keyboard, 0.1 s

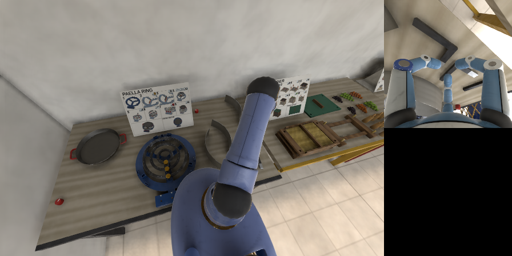R 370 769 513, -10 99 -4, 35 0 -94, 31, tips 0 -23 132, 20 12 133, -20 12 133. Base. Camera 809, 0 81 59, 100 0 0

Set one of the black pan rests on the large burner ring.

> d1 f4 e1
